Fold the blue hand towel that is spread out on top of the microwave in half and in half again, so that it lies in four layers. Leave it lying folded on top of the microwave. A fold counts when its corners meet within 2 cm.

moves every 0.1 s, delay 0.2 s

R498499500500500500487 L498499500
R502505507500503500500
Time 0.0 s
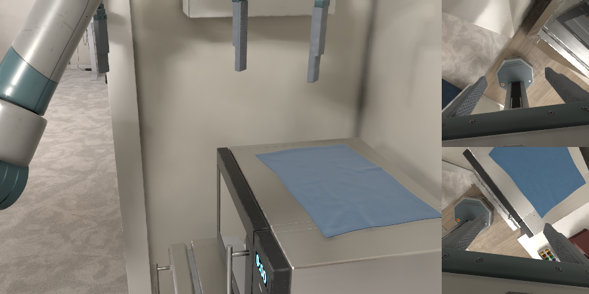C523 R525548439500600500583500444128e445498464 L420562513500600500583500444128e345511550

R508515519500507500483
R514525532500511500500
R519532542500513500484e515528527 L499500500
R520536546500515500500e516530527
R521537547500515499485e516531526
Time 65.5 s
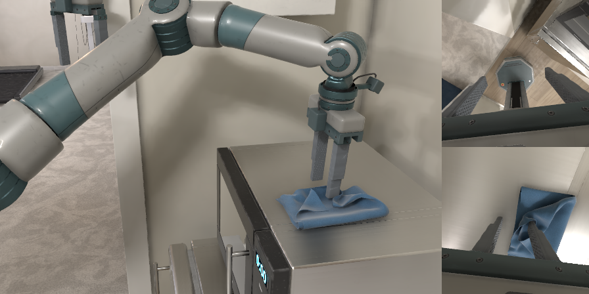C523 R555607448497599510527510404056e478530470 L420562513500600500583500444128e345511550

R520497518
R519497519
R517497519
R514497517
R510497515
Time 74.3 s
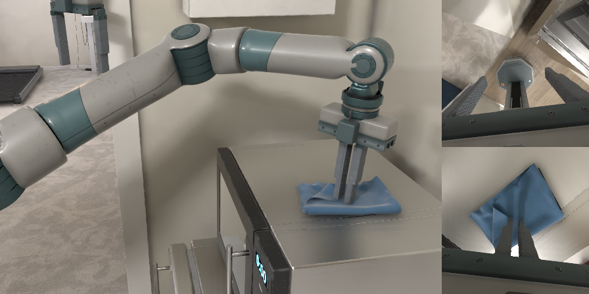C523 R561610438497600503574505433011e486545471 L420562513500600500583500444128e345511550

R498508500
R497507501500500500515
R495506504499500499500
R492505506499500499523
R491504507499500499500
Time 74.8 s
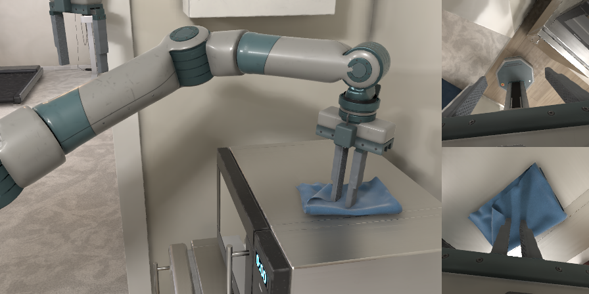C523 R560610438498600502574503433026e485546473 L419562513500600500583500444128e345511550

R490504507499500500516
R489504508
R491504507
hold
hold
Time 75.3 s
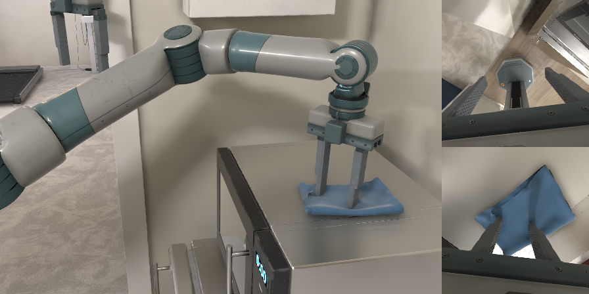C523 R557610441499600501574501433057e481546478 L420562513500600500583500444128e345511550

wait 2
R498495500
R498487500501501501490
R499482499502501501490
R500480498503501502490
R502485495504500504486
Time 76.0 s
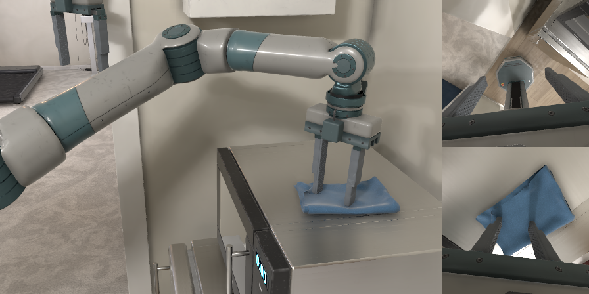C523 R557609442498600501574502432048e481545477 L420563513500600500583500444128e345511550

R504492493504500505478
R505501492504500505500
R505507494504500503500
R502511497503500502500
R499511499
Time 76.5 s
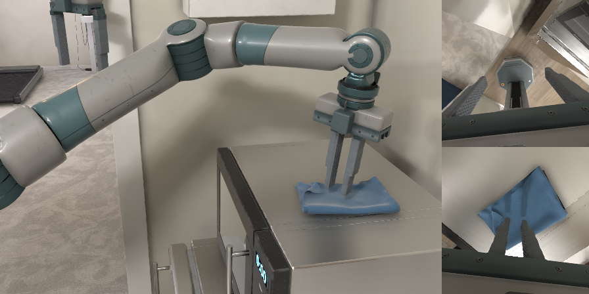C523 R559606439492599507573510432024e486543469 L420562513500600500583500444128e345511550

R498508500
hold
hold
hold
hold
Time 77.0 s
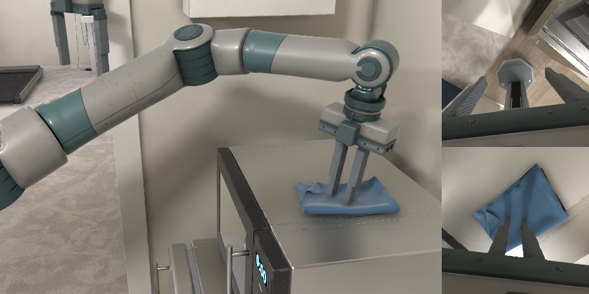C523 R559609439491599508573512433024e487545469 L420562513500600500583500444128e345511550

R498500500499500499500
R498503500497499496500
R498505500496499495500
R498506500496500496500
R496505502498500498515
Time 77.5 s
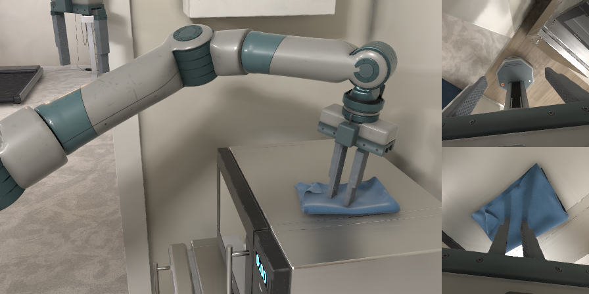C523 R559610439495600505574507433024e486545471 L420562513500600500583500444128e345511550

R494504504499500499500
R492503505499500500525
R491502506
R491502507501500501515
R490501509502500502500
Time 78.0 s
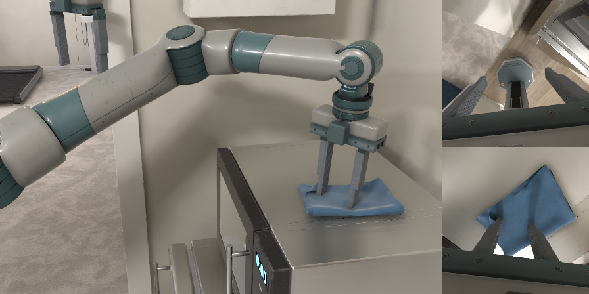C523 R558610441497600502574503433055e483546476 L420562513500600500583500444128e345511550

R489501508502500502516
R488501509
R489501508501500502514
R489501509501500501500
R491502506
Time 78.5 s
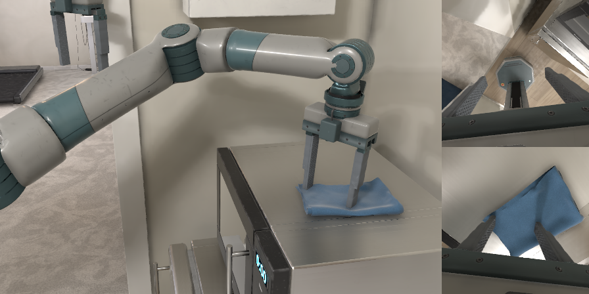C523 R554610444497600503574504433100e480546479 L420562513500600500583500444128e345511550

hold
R496502502
hold
hold
R498486501501500501503
R499471501501502501510
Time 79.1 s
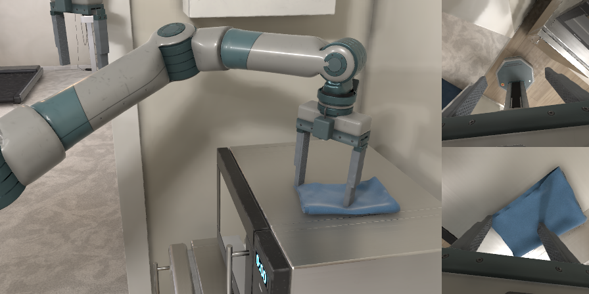C523 R552610446497600503574504433100e478546481 L420562513500600500583500444128e345511550

R501459502501508501500
R503456503500515500500
R506459508499520500500
R511463512498523499500
R516469517498524499500
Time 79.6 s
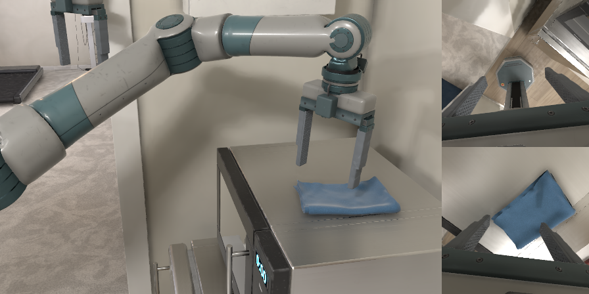C523 R554596447497600503564504423110e478540478 L420562513500600500583500444128e345511550

R519475520498524499503
R519481520499520499500
R516485518499515499500
R510491512
hold
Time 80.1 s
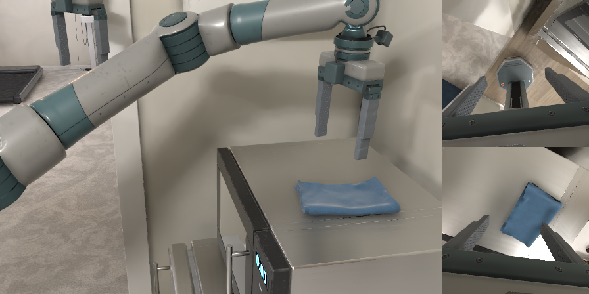C523 R562586455498600501538501407113e482539472 L420562513500600500583500444128e345511550

hold
hold
hold
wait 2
R485502496500504500465
R472505493500507500460
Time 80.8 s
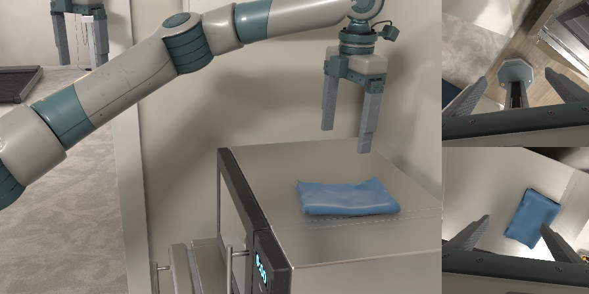C523 R563585456499600501535501406113e483539471 L420562513500600500583500444128e345511550

R460511490500510500460
R457516490499511499460
R459523490499512499460e474511534
R463530491499512500475e478515530
R470535492499510500500
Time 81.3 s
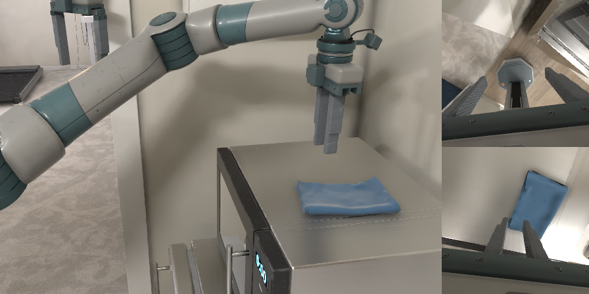C523 R550591453500600501523501403012e473541484 L419562513500600500583500444128e345511550

R477538494499507501500
R484533497
R489527499
R493520500
R494516500
